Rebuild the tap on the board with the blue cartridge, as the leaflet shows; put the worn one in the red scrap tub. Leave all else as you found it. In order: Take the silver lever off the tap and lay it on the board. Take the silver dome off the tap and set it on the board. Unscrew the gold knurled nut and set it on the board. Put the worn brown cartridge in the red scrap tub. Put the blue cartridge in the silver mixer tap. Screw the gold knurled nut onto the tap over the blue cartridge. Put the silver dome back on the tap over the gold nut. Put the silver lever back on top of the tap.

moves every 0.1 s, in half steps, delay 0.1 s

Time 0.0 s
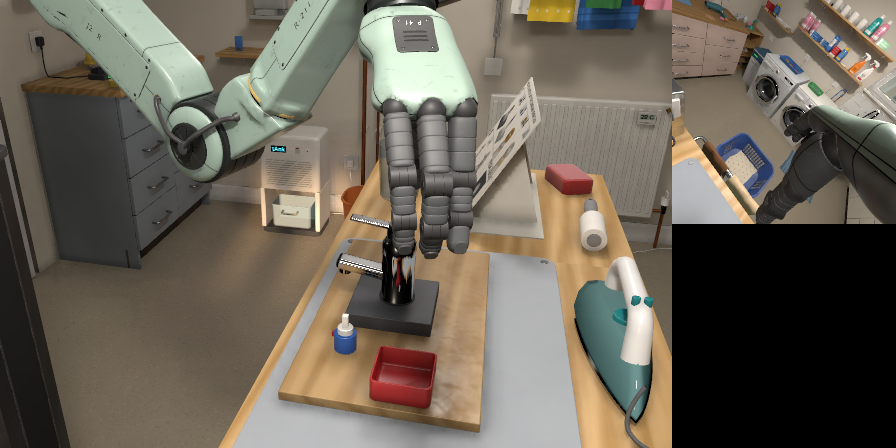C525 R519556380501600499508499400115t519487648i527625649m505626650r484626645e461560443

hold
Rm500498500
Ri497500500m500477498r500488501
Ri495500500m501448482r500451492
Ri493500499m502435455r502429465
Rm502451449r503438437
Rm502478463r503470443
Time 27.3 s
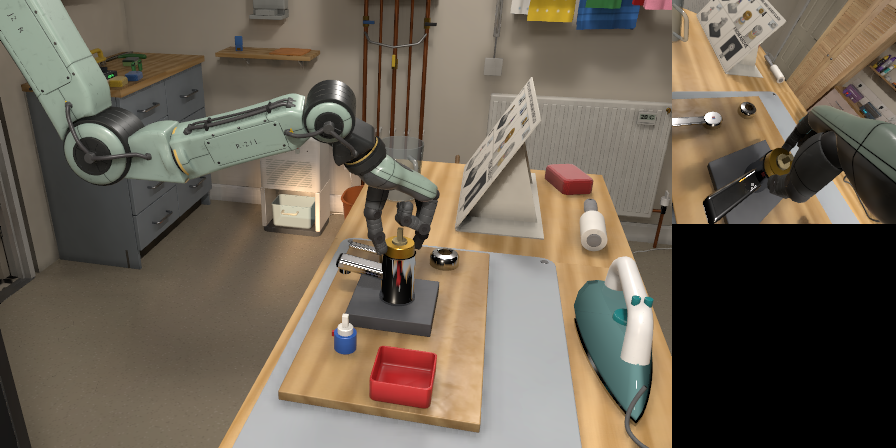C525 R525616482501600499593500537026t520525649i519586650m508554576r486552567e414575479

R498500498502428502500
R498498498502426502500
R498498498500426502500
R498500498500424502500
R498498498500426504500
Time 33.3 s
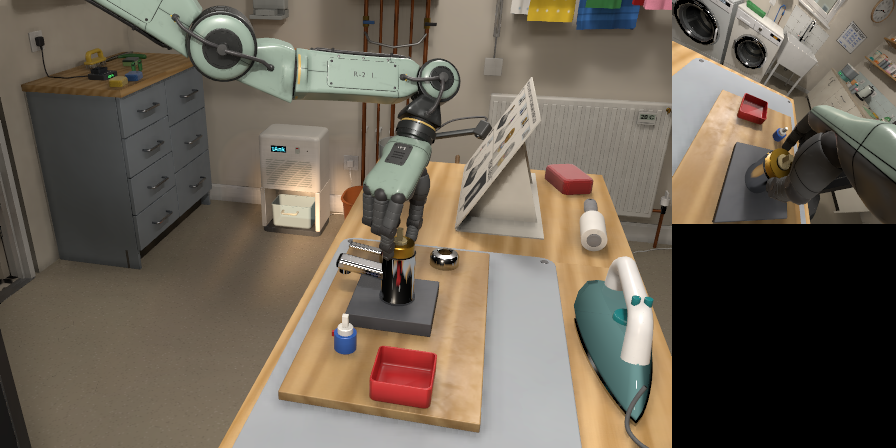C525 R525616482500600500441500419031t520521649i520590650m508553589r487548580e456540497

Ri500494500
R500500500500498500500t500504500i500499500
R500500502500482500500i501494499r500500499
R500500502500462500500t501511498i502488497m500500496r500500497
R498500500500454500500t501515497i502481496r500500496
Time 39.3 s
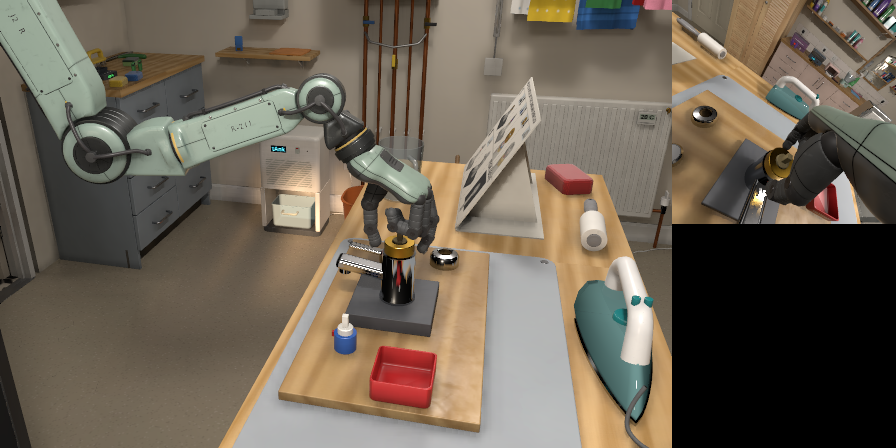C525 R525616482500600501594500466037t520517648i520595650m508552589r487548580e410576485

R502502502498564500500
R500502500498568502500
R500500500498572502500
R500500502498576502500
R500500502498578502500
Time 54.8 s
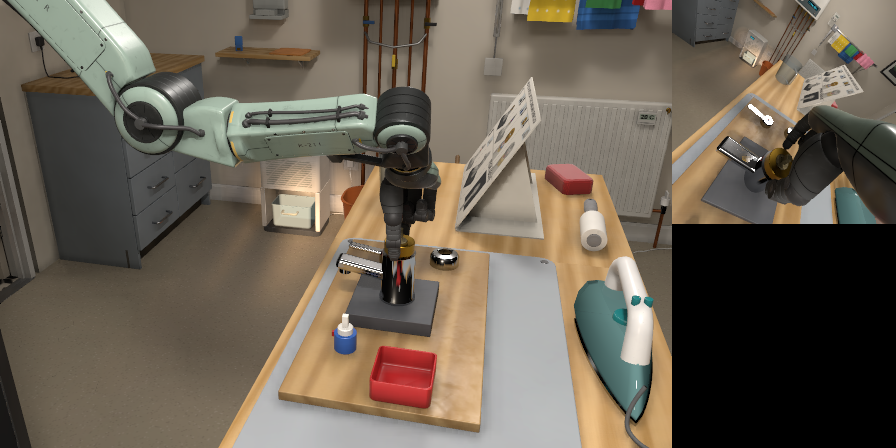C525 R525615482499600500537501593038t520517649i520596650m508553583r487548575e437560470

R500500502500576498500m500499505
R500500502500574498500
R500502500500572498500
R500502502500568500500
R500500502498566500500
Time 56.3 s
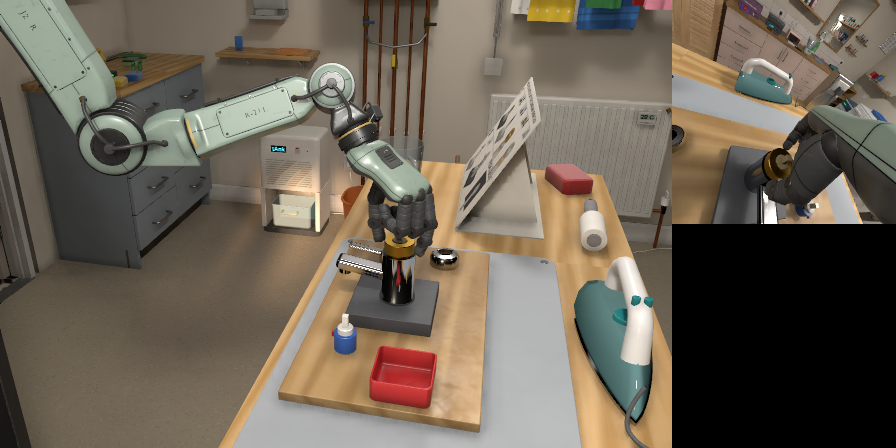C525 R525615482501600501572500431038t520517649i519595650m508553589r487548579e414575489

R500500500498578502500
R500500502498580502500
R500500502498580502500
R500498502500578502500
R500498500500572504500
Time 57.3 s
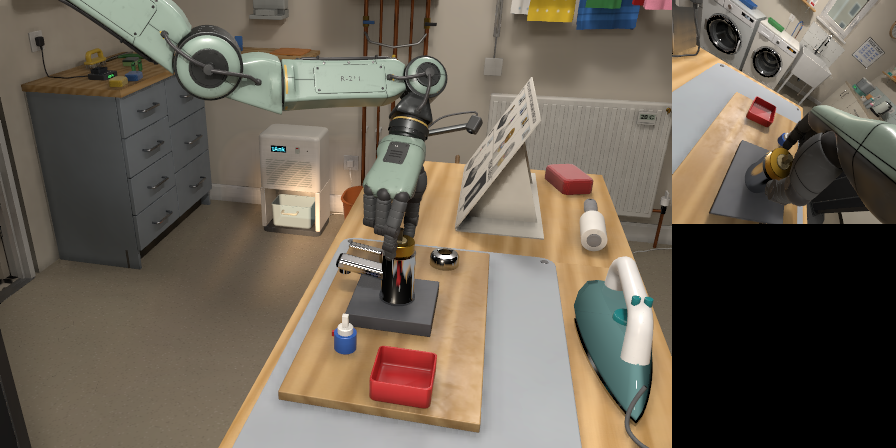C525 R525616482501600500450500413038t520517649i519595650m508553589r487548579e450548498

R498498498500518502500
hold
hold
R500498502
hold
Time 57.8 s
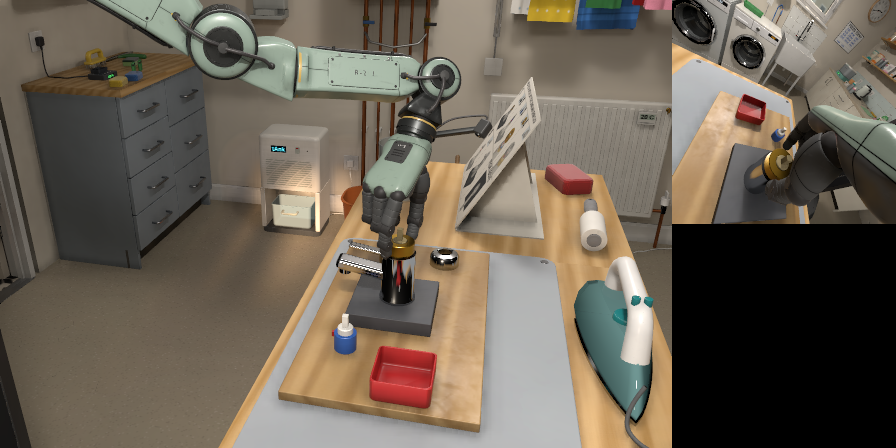C525 R525615482500600499440500420038t520517649i519595650m508553589r487548579e457540497

hold
R502502502
hold
hold
hold
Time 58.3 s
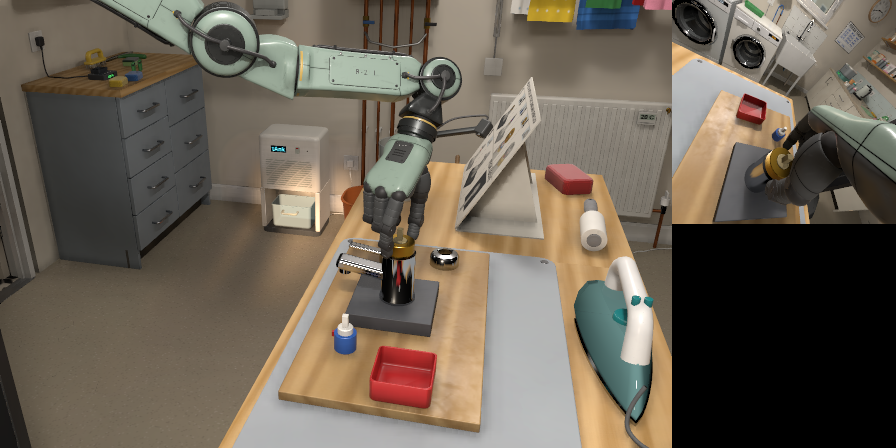C525 R525615482500600500440500420038t520517649i519595650m508553589r487548579e457539497

R498500500500498500500t500503500i501497500
R500500500502496500500t500505500i501495500
R500500500i500495500
R500500500500498500500t500504500i500495500
Rt500504500i500496500
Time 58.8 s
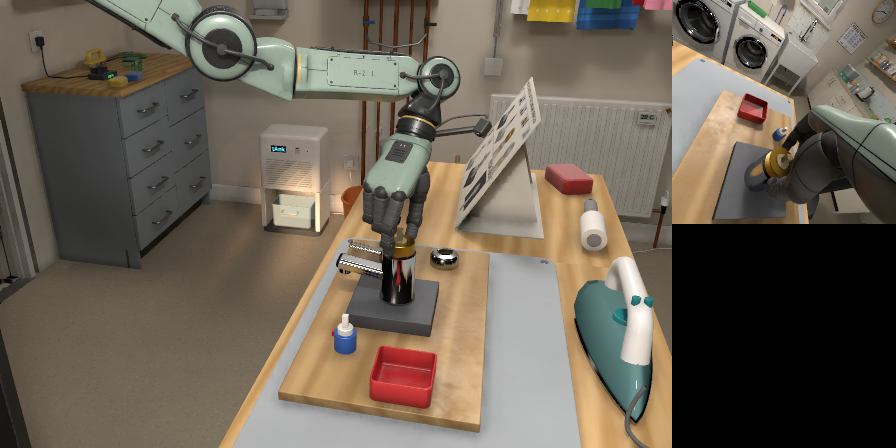C525 R525615482500600500442500419031t520521649i520591650m508553589r487548579e456540497

R500500500500496500500i500501500
R500500500500480500500t500504500i500501500
R500500500500462500500t500499500i500499500
R498500500500454500500t500505499i501492499m500500499r500500499
R498500500500448498500t500511498i501486498m500500496r500500496
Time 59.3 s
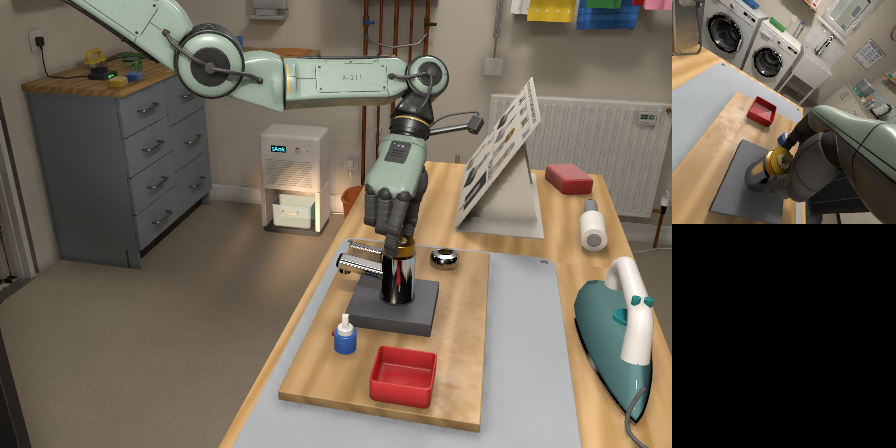C525 R525615482500600501459500409029t520524649i520591650m508553589r487548579e451547498

R500500500500440498500t501516497i502482497
R500500500498434500500m500500496r500500496
R500500502498426498500t501517497i503483497m500500496r500500497
R500500502500422498500m500500496r500500497
R500500500500420500500t501516497m500500496r500501497
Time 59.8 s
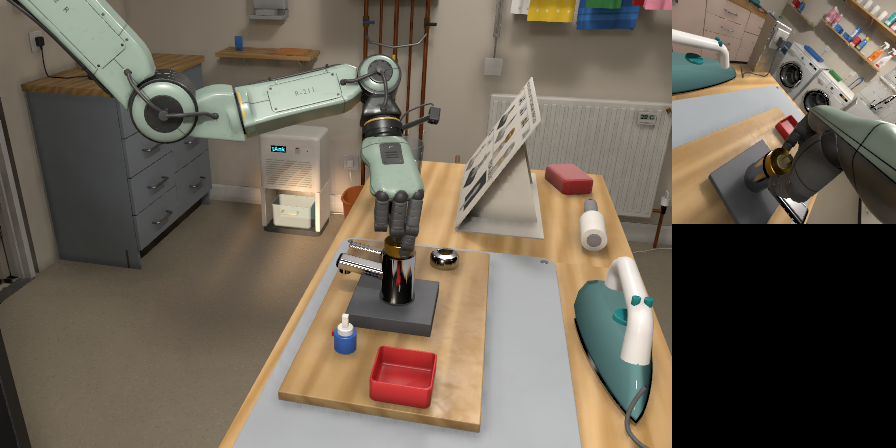C525 R525615482500600500521500402026t520526648i520588650m508553583r487548574e432564496

R500500500500420500500m500500496r500501497
R500500500500424498500
R500500500502428498500m500500497r500501497
R500500500502432498500
R500500500500434498500m500501498r500501498
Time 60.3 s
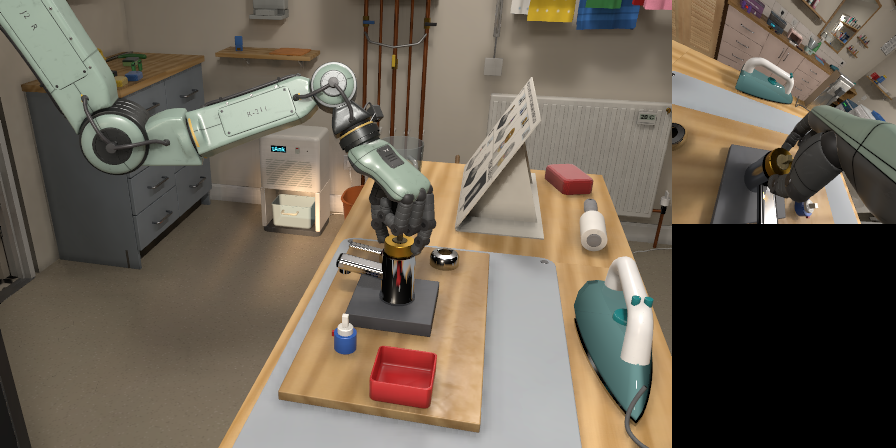C525 R525615482499600500581500442026t519525649i520588650m508553578r487550570e415574489

R500500500500436500500m500501498r500501498
R500500500502438500500
R500500500502438500500
R500500500500438500500
R500500502500438500500
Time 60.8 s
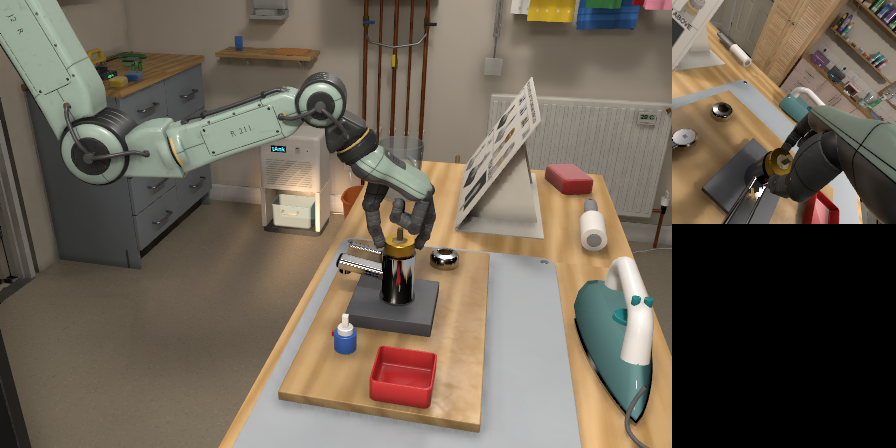C525 R525615482500600500600500499026t519525649i520588650m508554576r487551567e411576483

R500500502502438500500
R500500500502436500500
R502500500502434500500
R500500502502432500500
R500500502500428500500
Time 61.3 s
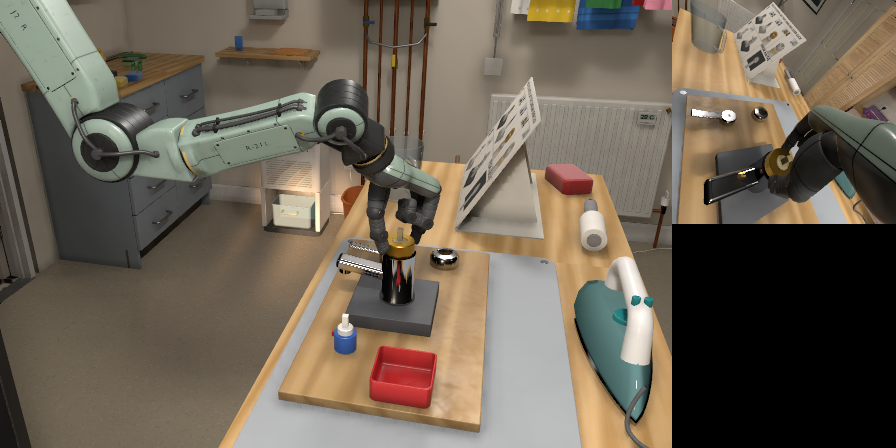C525 R525615482500600500582500557027t519525649i520588650m508554576r487551567e418573477

R500502502500424502500
R500500502500422502500t503517497i501484497r500501500
R500500500502424502500
R500500500500428502500
R500500502500434502500
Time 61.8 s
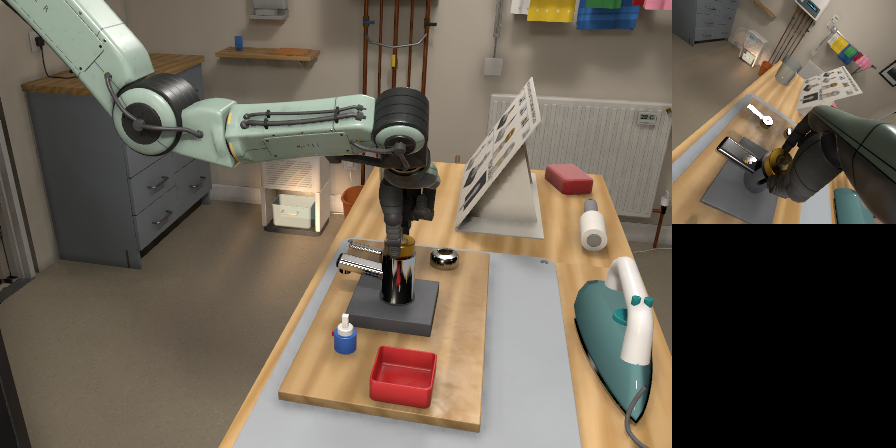C525 R525615482501600500524500597027t521525649i519587650m508554576r487552567e437560470

R500500502500444502500
R498500502500450500500
R500500502498456500500
R500500502498472502500t499517497
hold
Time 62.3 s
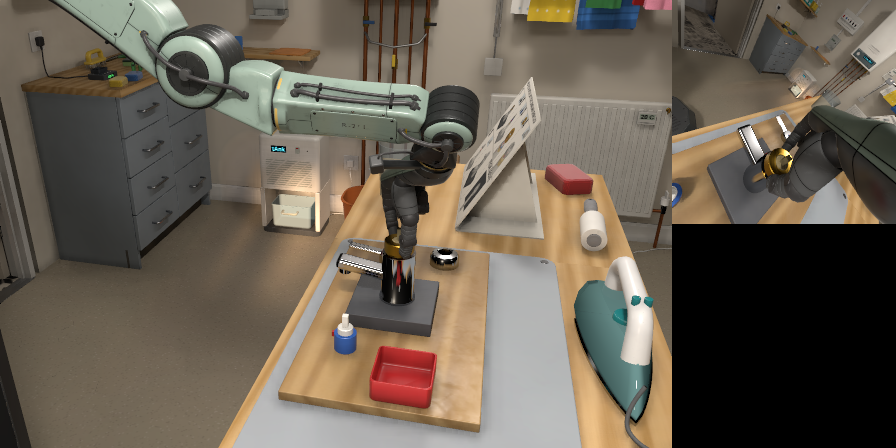C525 R525615482501600500475500597027t522524649i519587650m508554576r487552567e453544469

hold
hold
R498502500500504500500t499509499i501492499
R500502500500506500500t501500500i500499500
Rt501499500i500501500
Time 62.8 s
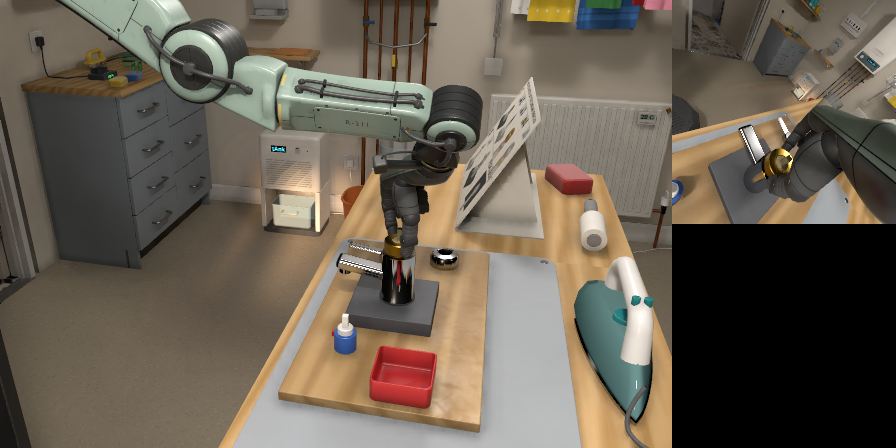C525 R525615482500600500475500597028t521524649i519587650m508554576r487552567e455542469

R500502500500504500500
R500500500500522500500t501500500i500501500
R500500500500542500500t500499500i500501500
R498502500500552500500t500495500i500505500m500500501r500500501
R496500500500560500500t499494500i500506500m500499506r500498505
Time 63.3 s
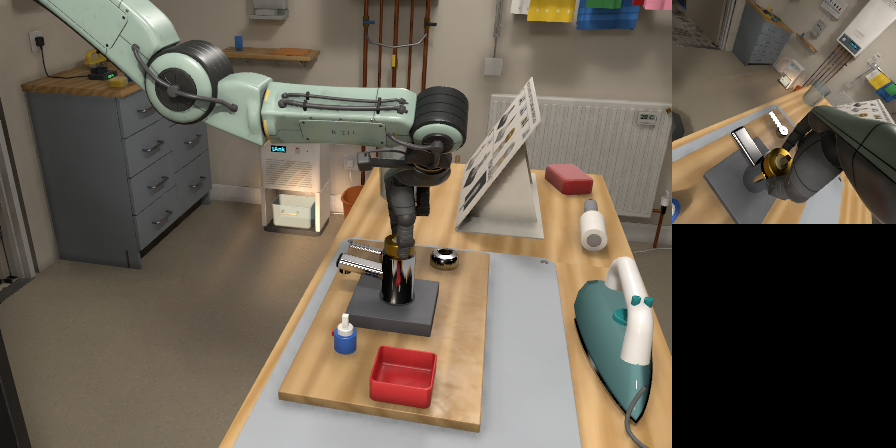C525 R525615482500600500497500600031t521522649i519589650m508554576r487552567e449549469

R498500500500566500500t499496500m500498509r500499506
R500502500500572500500i500502500m500499510r500499506
R500502500500576500500t499500500m500500507r500499506
R500502500500578498500m500501505r500499506
R498500500500576498500r500498505
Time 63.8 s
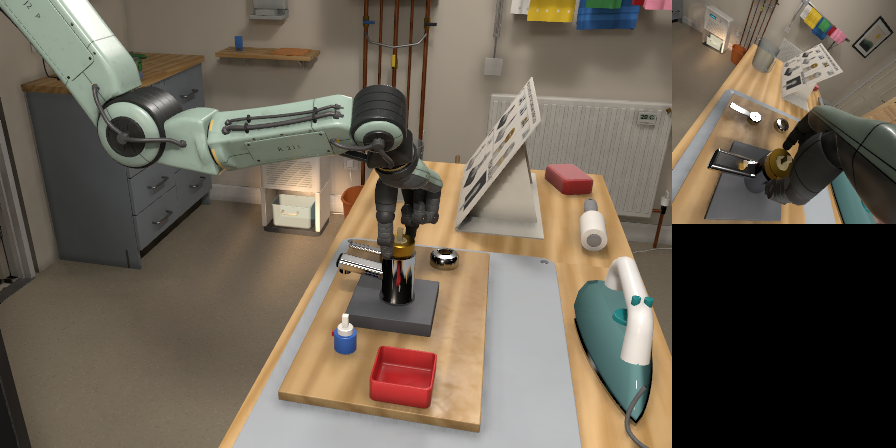C525 R525615482499600500560501580037t520517649i519595650m508552587r487550576e430566472

R498500502500572498500
R500500502498568498500
R500502500498566500500m500500501
R500502500500564500500
R500500500498562498500
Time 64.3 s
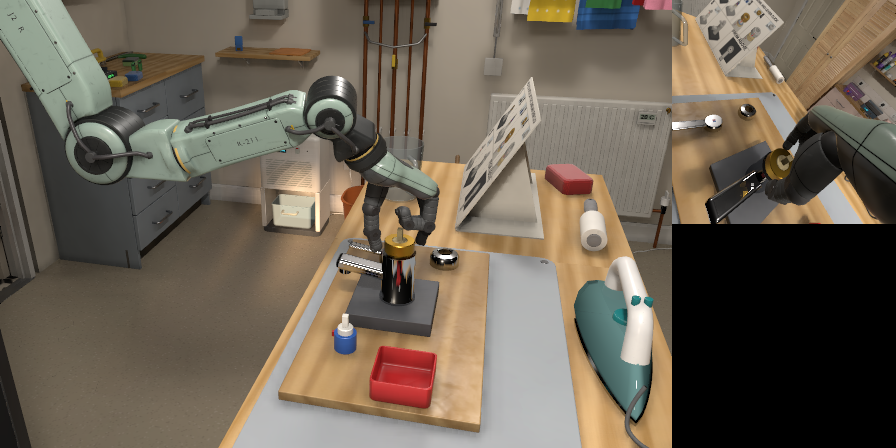C525 R525615482499600501597500525038t520517649i519595650m508553589r487548580e414575479

R500500500498562498500
R500502502498562500500
R502502502498562500500
R502500500498562500500
R502500500498564502500
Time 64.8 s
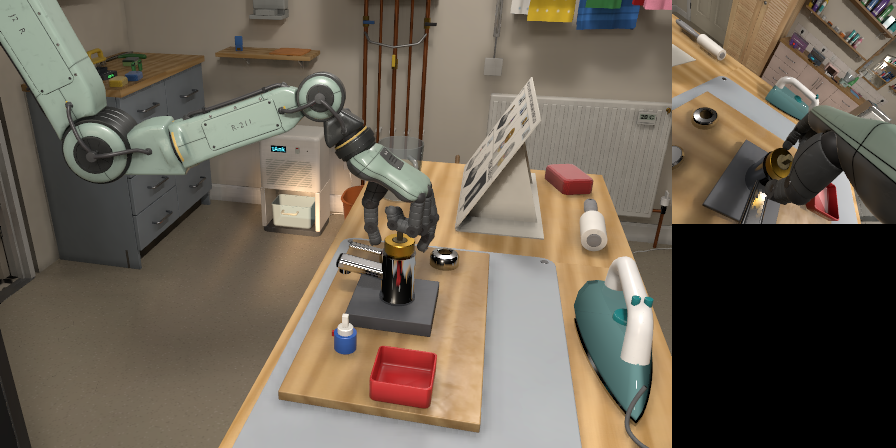C525 R525615482500600501594500465038t520517649i519595650m508553590r487548580e410576485

R500500500498566502500
R500500500498568502500
R502500502498572502500
R502500502496576502500
R500500500496578502500
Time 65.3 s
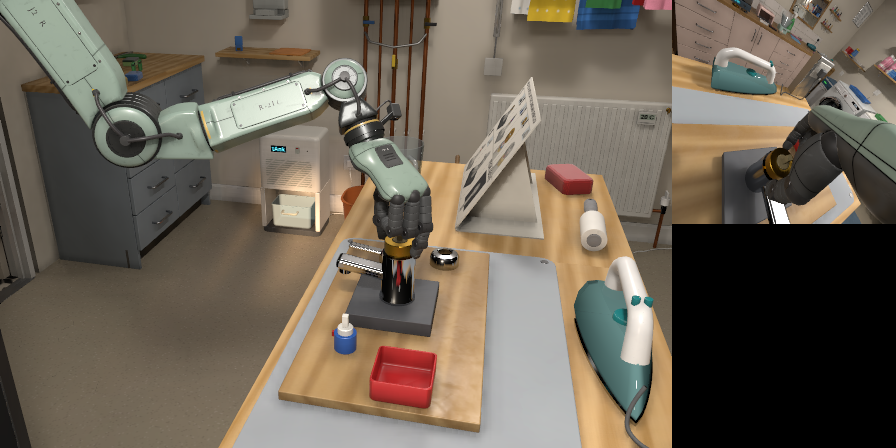C525 R525615482501600501552501415038t520517649i519595650m508553590r487548580e419572491

R500498500498580502500
R500498502500580502500
R500498500498574502500
R500498500498568504500
R500498500500560504500
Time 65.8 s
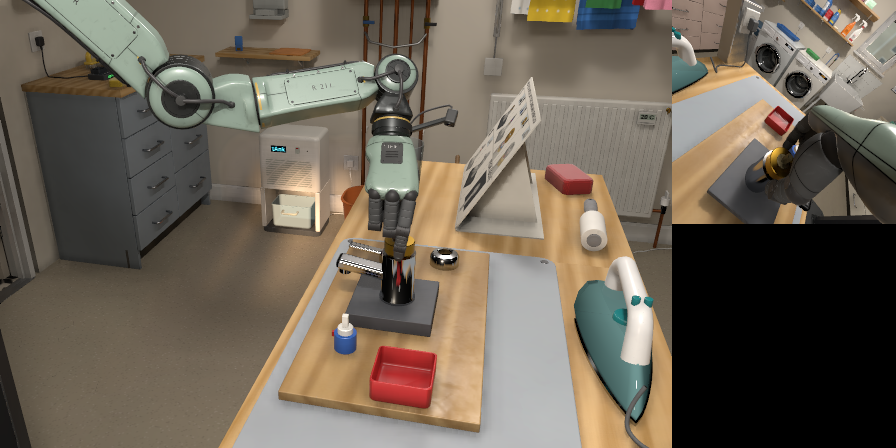C525 R525616482501600500482500402038t520517649i519595650m508553590r487548580e439559497

R500498500500552502500
R500498500500548502500
R500496500502540502500
R500496498502522500500
hold
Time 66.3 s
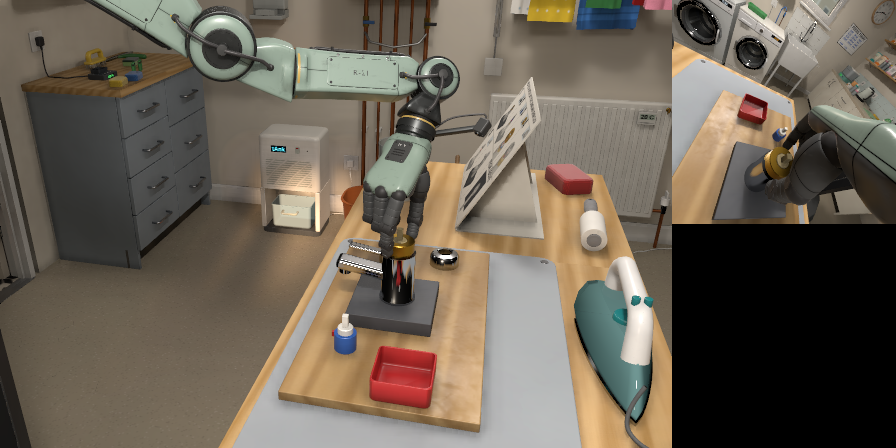C525 R525615482500600500440500420038t520517649i519595650m508553590r487548580e456541497

hold
hold
hold
R500500500500496500500t499503500i500497500
R500500500500494502500t499505500i500495500
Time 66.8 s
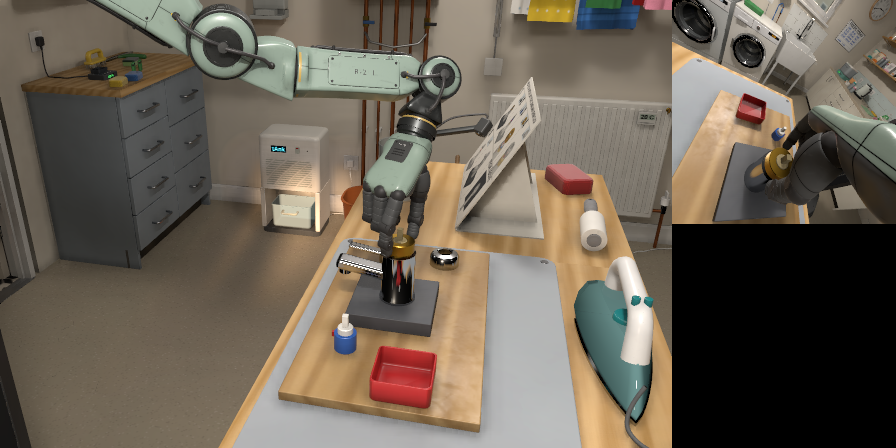C525 R525615482500600500440501420037t520517649i519595650m508553590r487548580e457540497

Ri500495500
Rt500505500i500495500
Rt500504500i500494500
R500502500500496498500t500504500i500499500
R500502500500480498500t500500499i500498500
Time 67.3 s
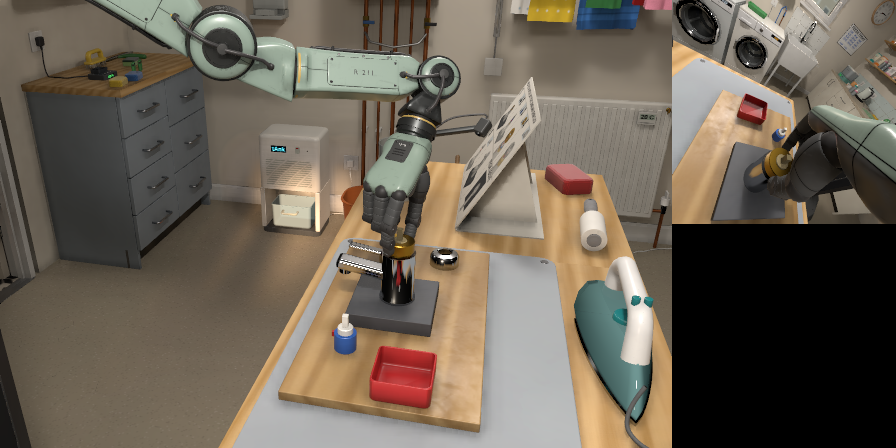C525 R525615482500600500442500418029t519523649i519589650m508553590r487548580e456540497

R500500502500462500500t501506499i501492499m500500499r500500499
R498500500498454500500t501512498i502485498m500499496r500500497
R500500500498448500500t501516497i503481496r500500496
R502500502500440500500t501516497m500500496
R500500502500432498500t501517497i503481496m500500496r500500496
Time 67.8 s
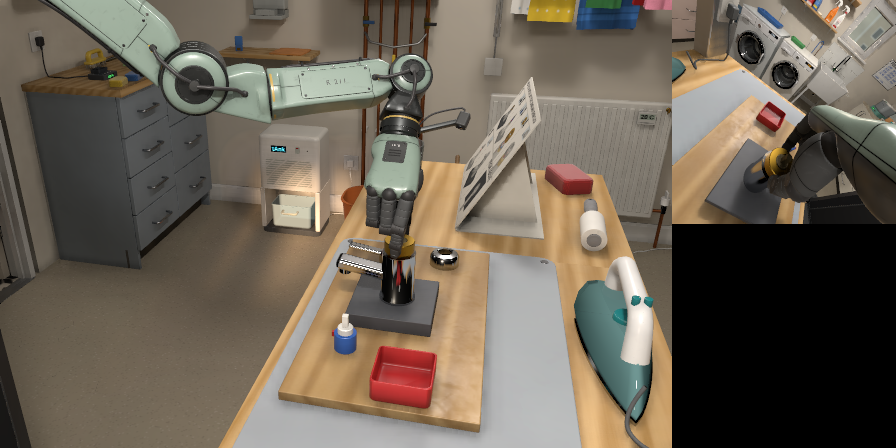C525 R525615482499600500479500402026t520525648i519588650m508552586r487548576e445554498

R500500500500426498500m500500496
R502500500500422498500m500500496r500500497
R502500502500420500500m500500496r500501497
R500500502500420500500
R500500502500424498500m500500496r500501497
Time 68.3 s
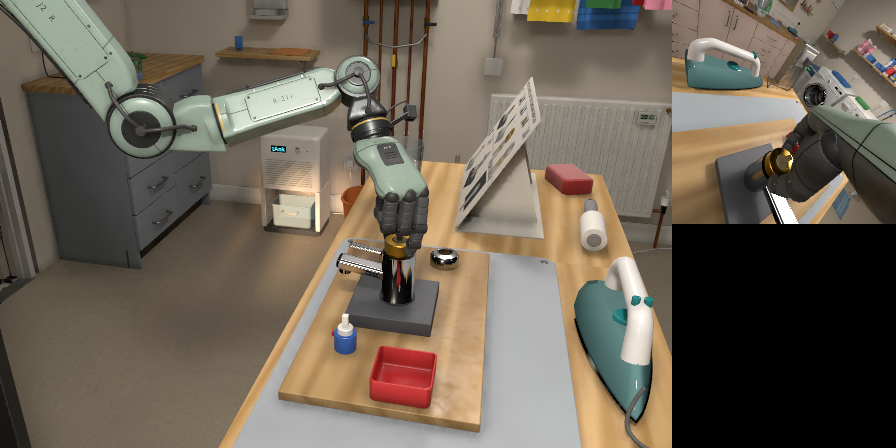C525 R525615482499600500556501417025t519526649i519588650m508552580r487549571e421571492

R500500500500428498500
R500500502502430498500m500501497r500501497
R500500502502434498500
R500500502500436500500
R500500502500438500500m500501500r500502499
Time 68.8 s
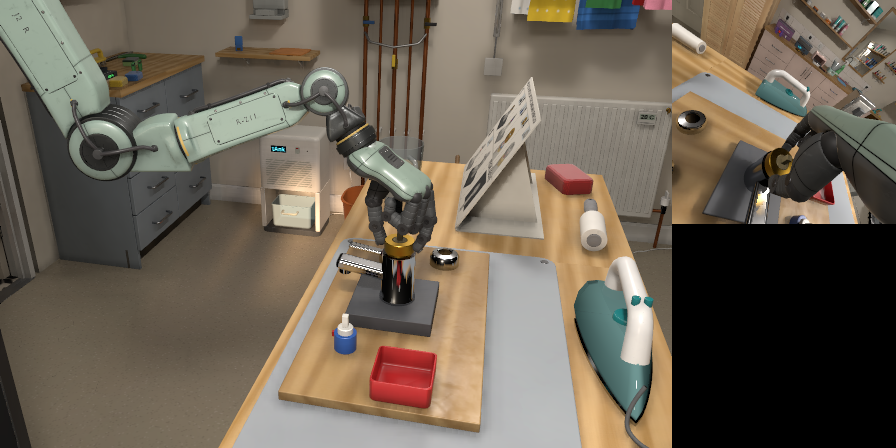C525 R525615482499600499595500470026t519525649i519588650m508553576r487550568e411576485

R500500502502438500500
R500500502502438500500
R500500502502440500500
R500500502502438500500
R500500502502436500500
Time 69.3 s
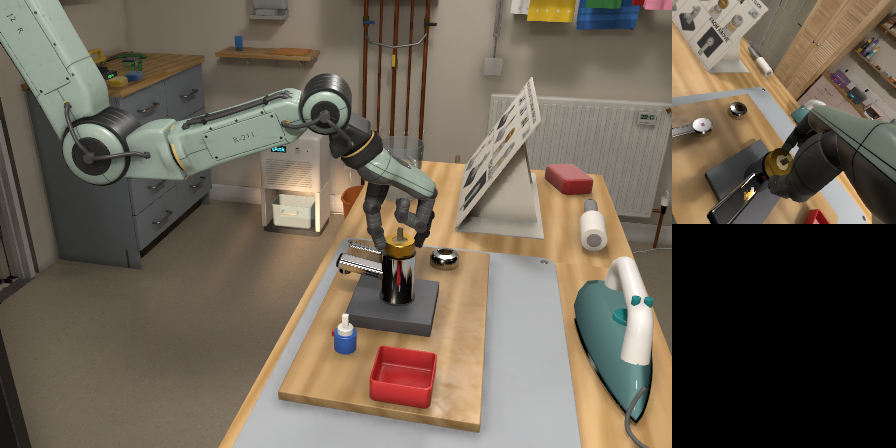C525 R525615482500600499597500522027t519525649i519587650m508554576r487552567e412575481

R500500502502434500500
R500500502500430500500
R500500502500428500500
R500500502502426502500
R500500502502422502500
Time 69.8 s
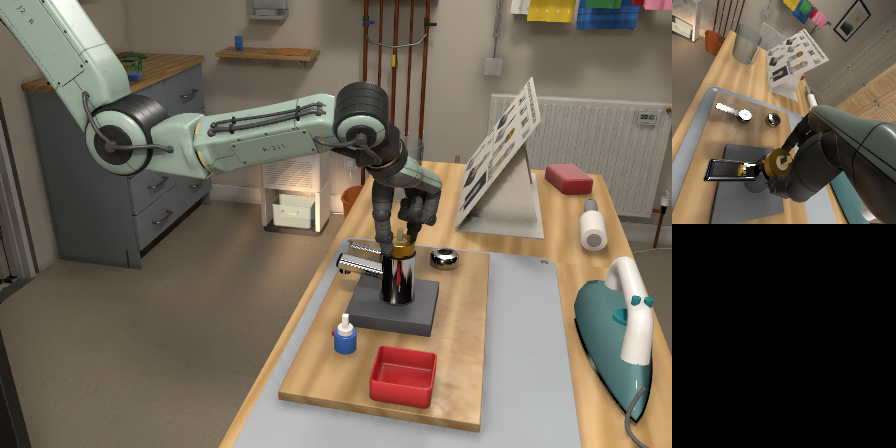C525 R525615482500600499563500578027t519525649i519587650m508554576r487552567e425569474

R498500500500424500500
R498500500500428500500
R498500502500434502500
R500500502500444502500
R500500500500452502500
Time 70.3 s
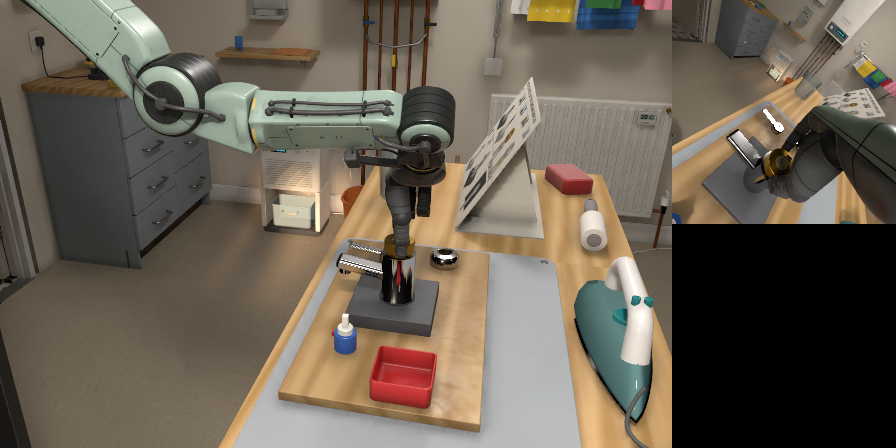C525 R525615482500600500499500600027t519524649i520586650m508554576r487552567e445553469

R498500500500456500500
R498500500500474500500
R500500500500492500500
hold
hold
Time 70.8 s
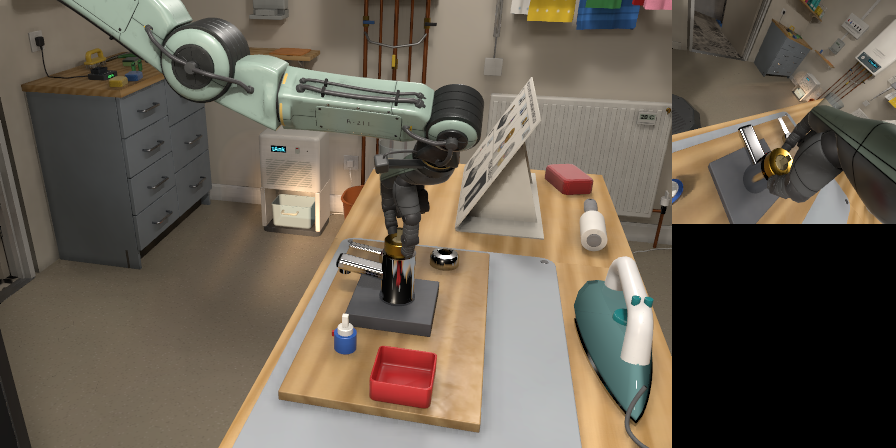C525 R525615482500600500473500596027t520524649i520587650m508554576r487552567e455541469

hold
hold
R498500500500502500500t500509499i501491499
R498500500500504500500t499500500i500499500
Rt500499500i500501500
R500502500500506502500
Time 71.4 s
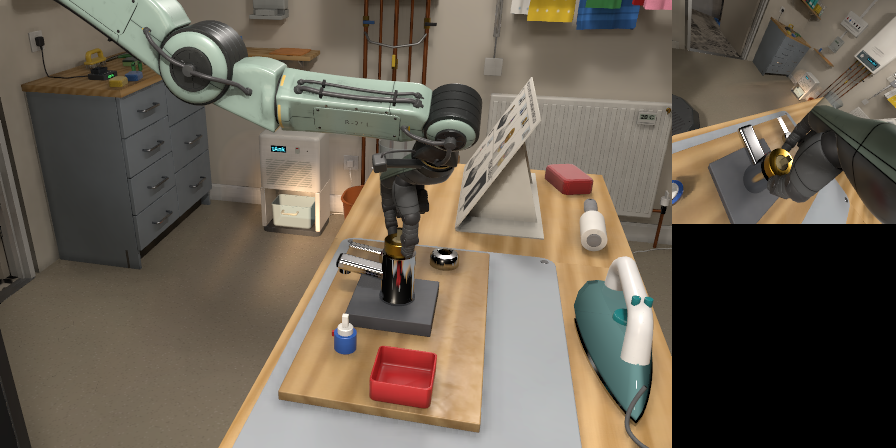C525 R525615482500600500475500597028t519524649i519587650m508554576r487552567e454542470

R500502500500524500500t501500500i500501500
R500500500500542500500t501499500i500501500
R498500500500550500500t501495500i500505500m500500501r500500501
R500498500500558498500t501493500i500507500m500499506r500498505
R500500500500566498500t500496500i500505500m500498509r500498506
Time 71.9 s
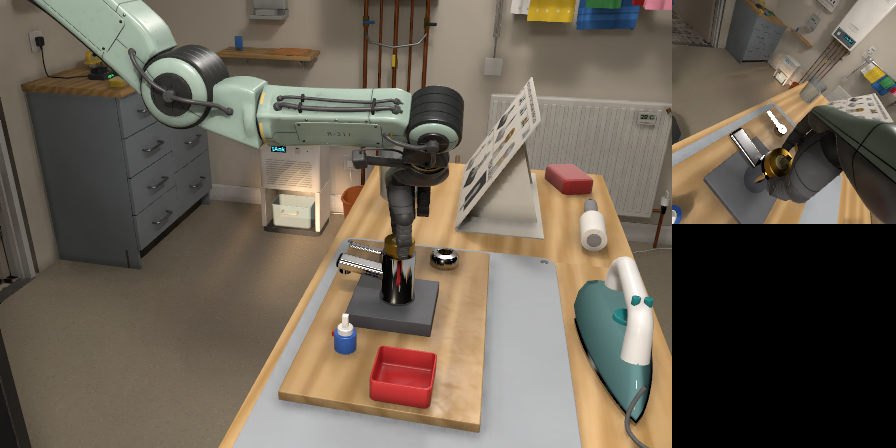C525 R525615482499600499503501600032t520521649i519590650m508554576r487552567e446552469

R500502500502572500500m500498509r500499506
R500502500502576500500m500500507r500499507
R500500502500578498500m500500505r500499506
R498500502498576498500r500498505
R498500500498572498500t500501500
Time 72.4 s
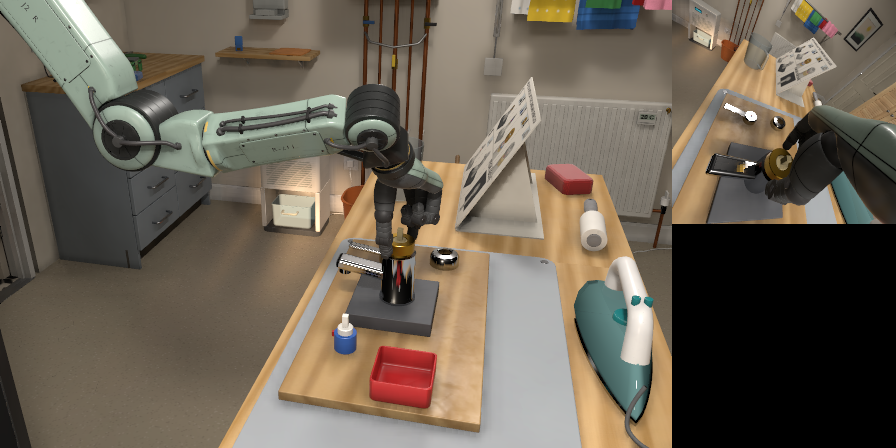C525 R525615482499600500566500575038t520517649i519595650m508552588r487549577e426568474

R500500502500568498500
R502500500500566498500
R500500500498564500500
R500500500498562500500
R500500502498562498500
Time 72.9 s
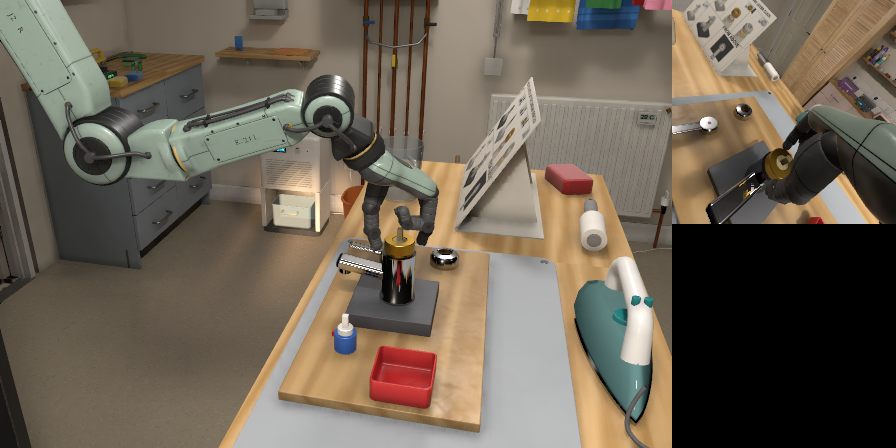C525 R525615482499600501598500519037t520517649i519595650m508552589r487548579e413575480

R500502502498562500500
R502502500498562500500
R502500500496562500500
R502500502496562500500
R500500502498566500500
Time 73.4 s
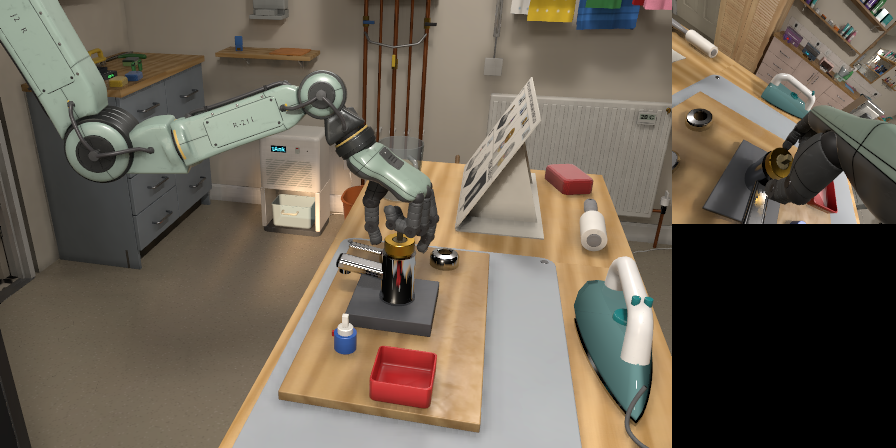C525 R525615482500600501589500454037t520518649i519595650m508552589r487548579e412575487

R500500500498570502500
R502498500498572502500
R502500502498576502500
R500500502498578502500
R500498502498580502500
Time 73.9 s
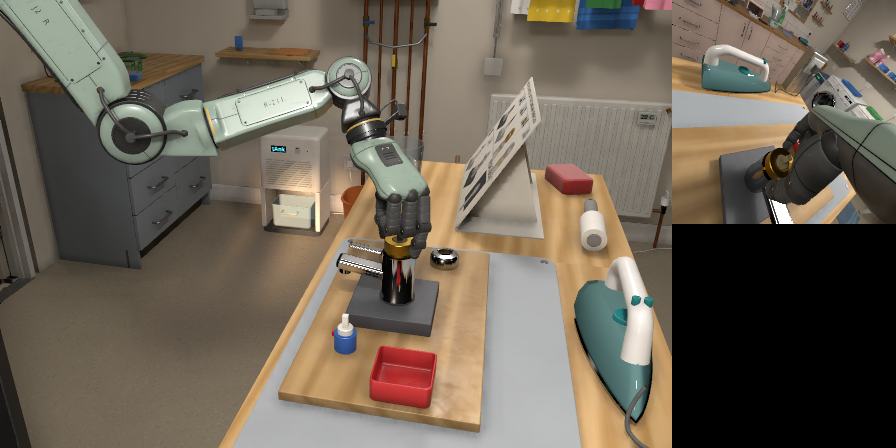C525 R525615482501600501546500411037t520518649i519595650m508552589r487548579e423570493

R500498502498578502500
R500498500498574502500
R500498500500570502500
R500498498500560502500
R500498498500550504500
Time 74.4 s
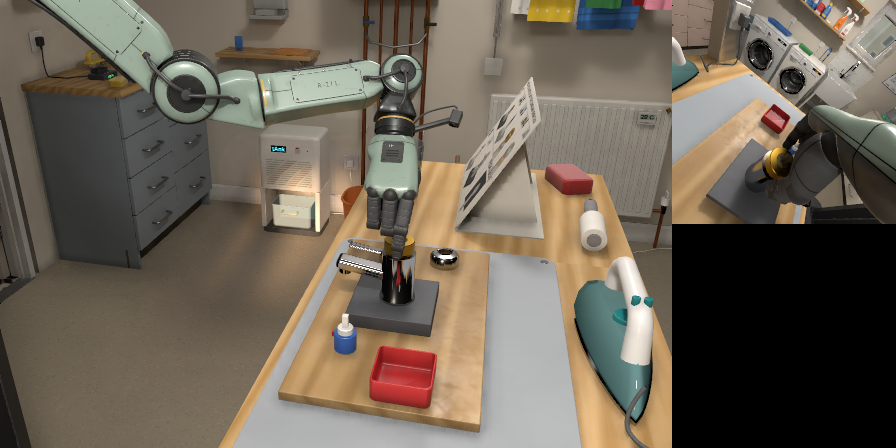C525 R525615482501600500475500403037t520518649i519595650m508552589r487548579e443555498

R500498500502546502500
R500496502502540500500
R500498500500522502500
R500498500500506502500
hold
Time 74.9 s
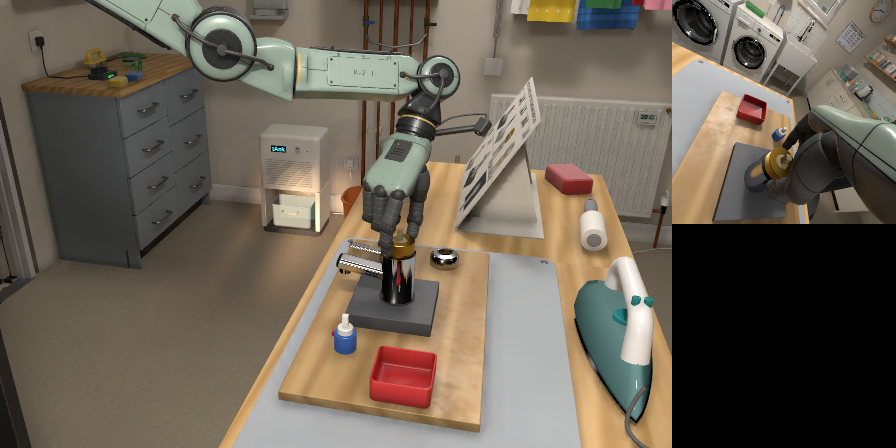C525 R525615482500600499440500420037t520518649i519595650m508552589r487548579e457540497

hold
hold
R500500500500498500500i500499500
R500500500500496500500t500504500i500495500
R500500500500496500500t500505500
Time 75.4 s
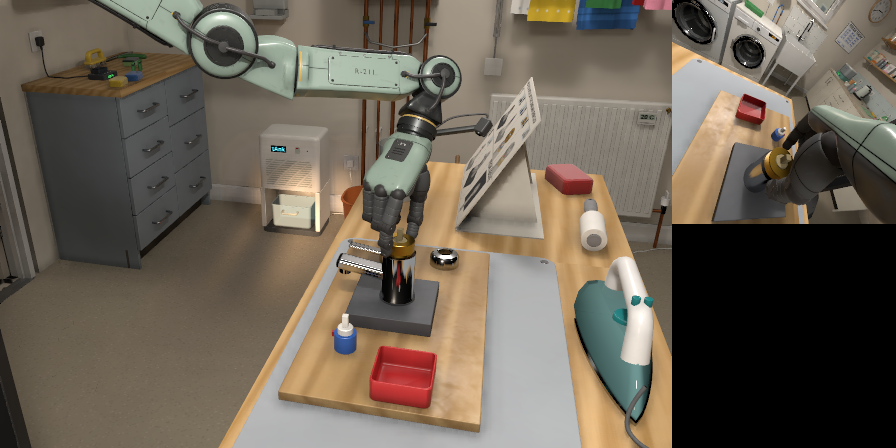C525 R525615482500600500440500420037t520518649i519595650m508552589r487548579e457540497

Ri500494500
Rt499504500i500494500
R500500500500496500500t499504500i500498500
R502502500500480500500t500504500
R500502500500460500500t500502499i500494499
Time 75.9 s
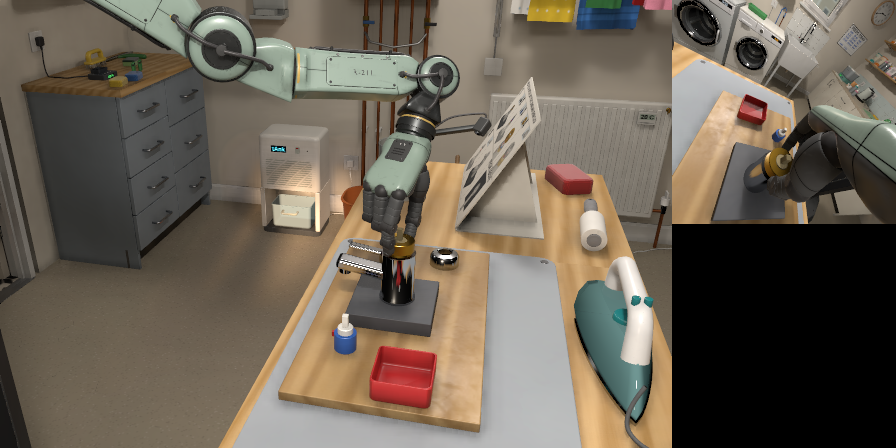C525 R525615482500600500443500418028t519523649i519589651m508552589r487548579e456541497

R498500500500452500500t501508498i502487498m500500498r500501498
R498500500500446500500t501513497i503481496m500499496r500500496
R500500502500438498500t500516497i503481496
R500498502500432498500t500516497m500500496r500500496
R500498502500426498500m500500496r500500497
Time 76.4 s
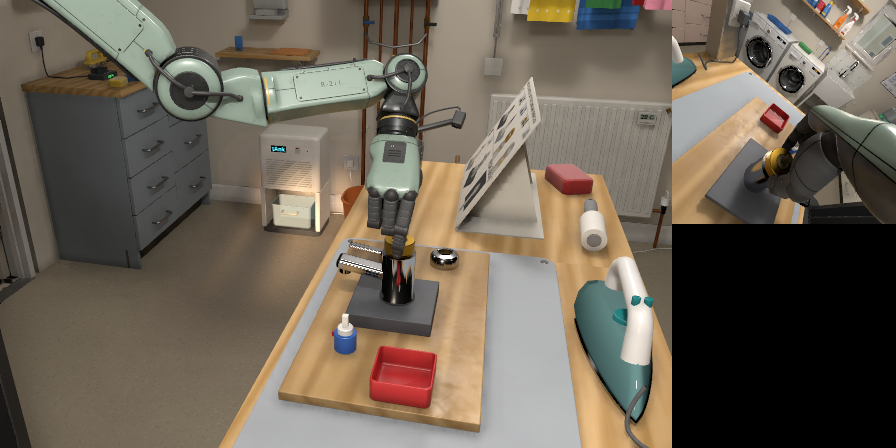C525 R525615482499600500487500401025t520525648i520587650m508551586r487548576e440558497

R500498502500420498500m500500496r500500497
R500498502500420498500m500500496r500501497
R500498502500420498500
R500498502500422498500m500500496r500501497
R500498500500426498500
